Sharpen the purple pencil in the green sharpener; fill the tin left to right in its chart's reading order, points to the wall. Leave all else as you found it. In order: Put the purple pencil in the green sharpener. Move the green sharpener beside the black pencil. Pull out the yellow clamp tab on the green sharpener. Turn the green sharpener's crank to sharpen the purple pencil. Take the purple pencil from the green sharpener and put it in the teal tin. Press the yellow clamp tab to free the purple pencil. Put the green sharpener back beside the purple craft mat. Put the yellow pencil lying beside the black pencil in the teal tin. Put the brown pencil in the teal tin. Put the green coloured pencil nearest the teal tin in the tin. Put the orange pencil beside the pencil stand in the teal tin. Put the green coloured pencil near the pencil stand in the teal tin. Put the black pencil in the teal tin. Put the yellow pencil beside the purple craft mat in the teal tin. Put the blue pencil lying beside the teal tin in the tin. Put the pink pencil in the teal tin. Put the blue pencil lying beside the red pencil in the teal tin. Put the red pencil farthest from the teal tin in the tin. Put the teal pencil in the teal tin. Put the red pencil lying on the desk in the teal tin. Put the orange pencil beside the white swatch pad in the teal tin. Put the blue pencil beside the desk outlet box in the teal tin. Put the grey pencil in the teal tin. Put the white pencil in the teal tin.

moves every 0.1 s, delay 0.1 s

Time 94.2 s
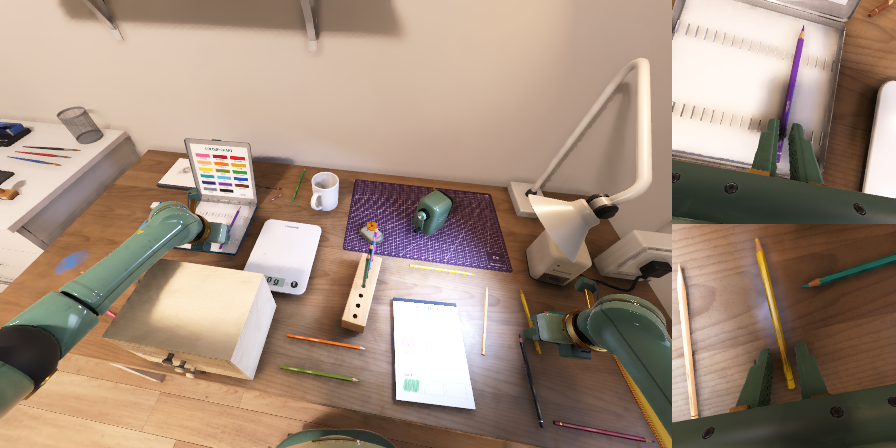C550 R610658301504597525598500483009e609601216 L423656368506587549599500488013e400595272 E500550

hold
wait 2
R493483502 L500487500499500500500
R483467503 L500476500498500500500
R464469505 L499475498494500501500
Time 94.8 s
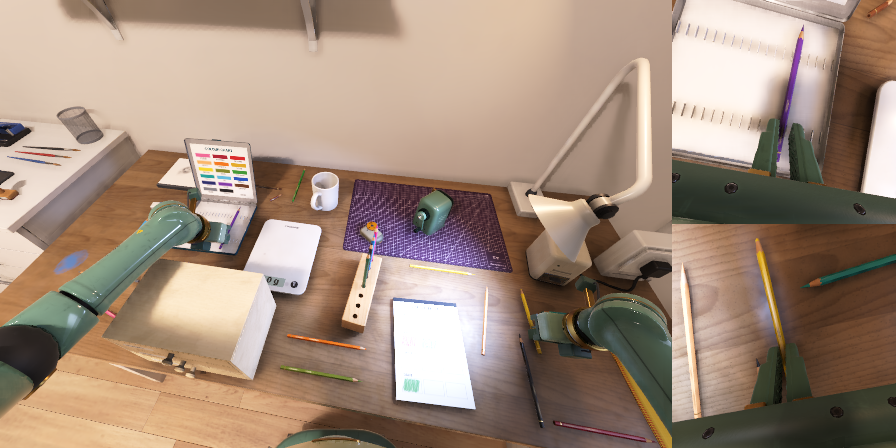C550 R609656302504597525598500483006e610600216 L423654368506587549599500488013e399594273 E500550

R445480507e490513517 L499478497489500501500
R436489509500498500500e480520522 L500480497485500501500
R434494510500496500500e474522524 L500480496484500502500
R436493512501492500500e473520527 L501479496486501502500
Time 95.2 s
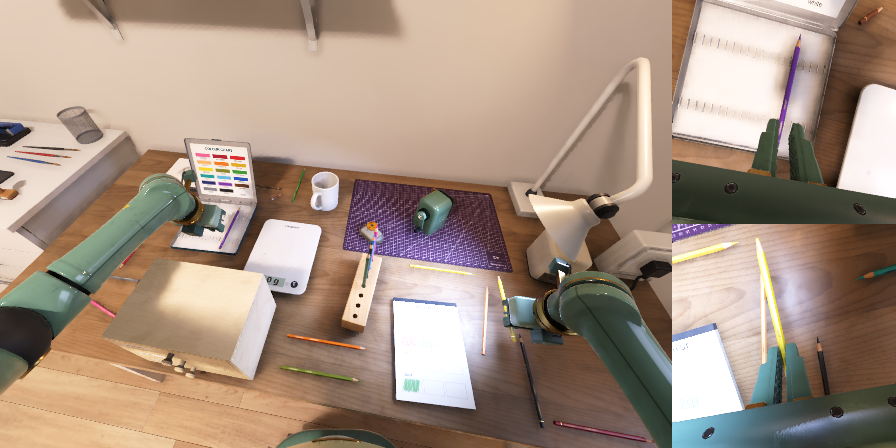C550 R588646305505597525599500483006e606604223 L423644367504593536599500488013e399589278 E500550

R440489516502487501500e474516530 L500482497489501501500
R448481526503483501500 L500489498493500501500
R458472534503480501500
R470461536503478501500 L500499500
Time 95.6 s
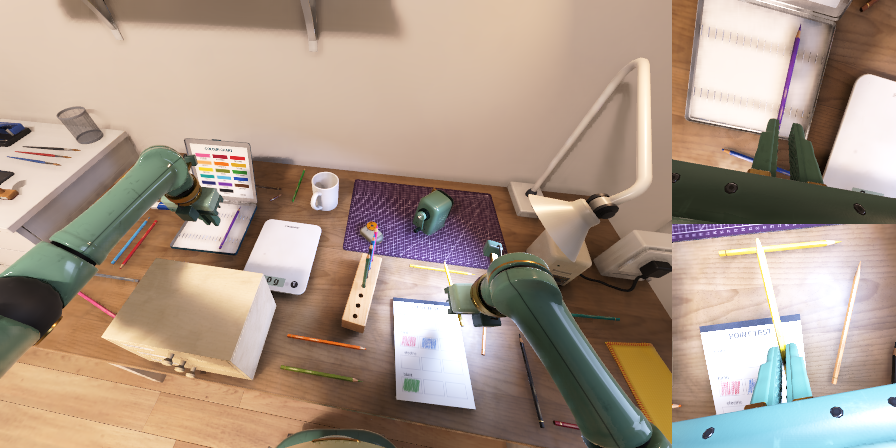C550 R562641313500596528600500501006e595611237 L423637366502598521599500487013e401584285 E500550

R480451533504477501500
R483444525504476502500
R481441518504476502500e519468551
R477440513503476502500e524458551
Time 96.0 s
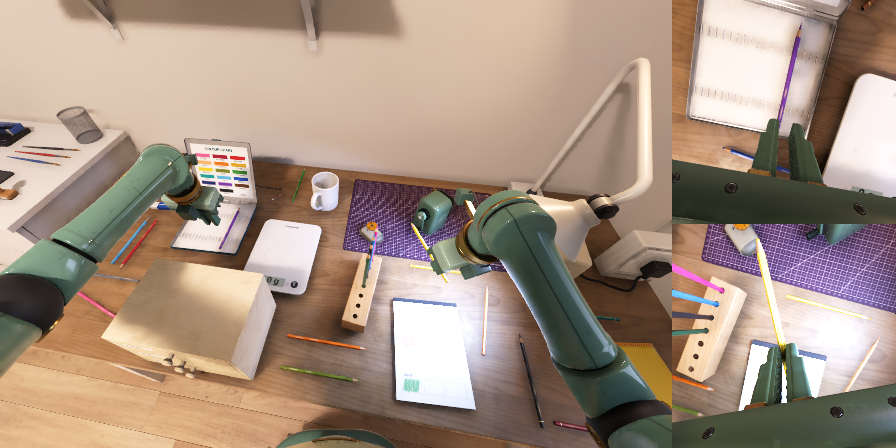C550 R551621326488594531593500536006e594606260 L423637366502598520599500487013e401584285 E500550

R473443510503476503500e517454548
R461452509502477504500e495465544
R448465509502478504500e472480540
R441485510502480503500e455499529
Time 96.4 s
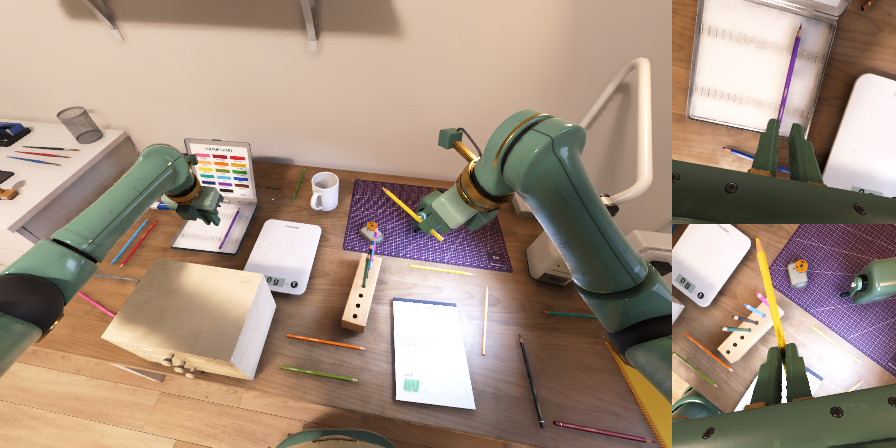C550 R539597331475592529575500566006e599589281 L423637366502598520599501487013e401584285 E500550

R441504510502483503500e446513515
R447514508502487503500e447520503
R457517505502491502500e454519496
R475512502501495501500
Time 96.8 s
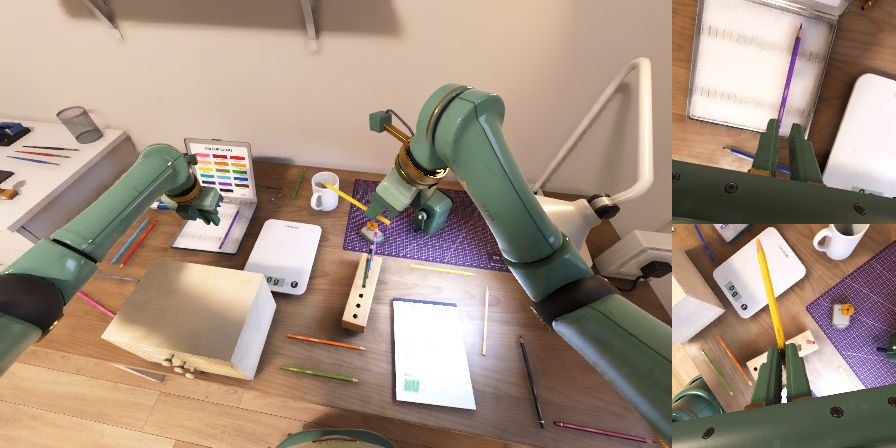C550 R514595335465591522555501584006e578591290 L423637366502598520599500487013e401584285 E500550

hold
R500501500
hold
hold
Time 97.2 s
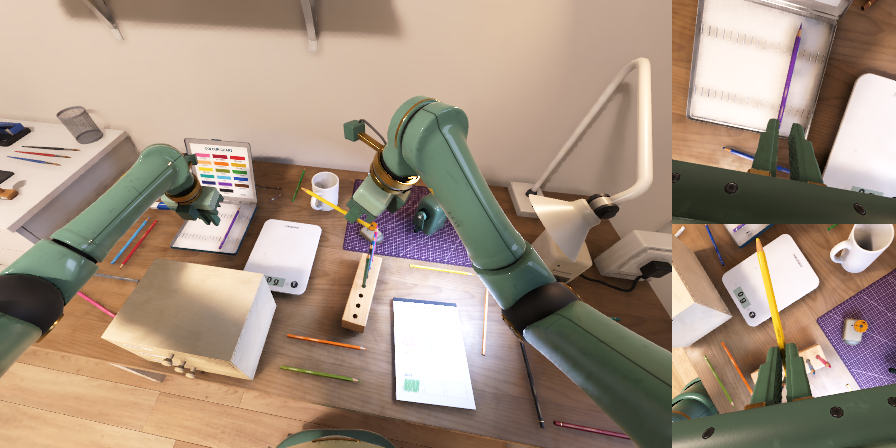C550 R508599336463590522551500586006e571594289 L423637366502598520599500487013e401584285 E500550

B500500505
B500500515
B500500525
B500500535
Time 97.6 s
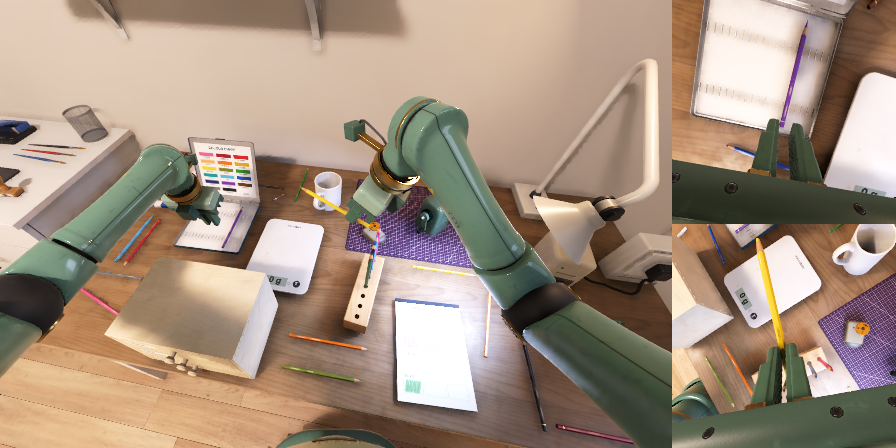C550 R508599336463590522551500586006e571594289 L423637366502598520599501487013e401584285 E500550

B500500545
B500500553
B500500560
B500500567
